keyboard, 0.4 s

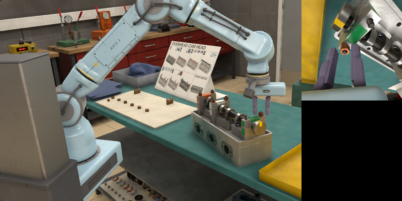R 298 367 912, 0 100 0, -94 0 34, 23. Base. Camera 535, -3 32 95, 100 9 0

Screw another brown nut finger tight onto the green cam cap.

> s8 q45
